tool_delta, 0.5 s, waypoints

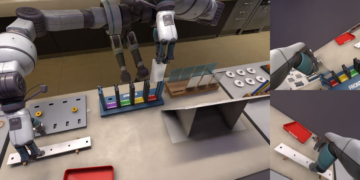R -368 568 181, 1 100 -3, 23 -3 -97, 59, tips 22 19 153, 30 98 155, 5 98 154. L 112 353 458, 1 100 -5, -24 5 97, 0, tips 22 -48 153, 30 -67 155, 6 -69 154. Camera 669, 2 78 63, 100 -2 0

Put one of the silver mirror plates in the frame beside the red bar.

R501500500500500499501t500500500m500500500 L500500507499500499499t503486496i499509496m500504498
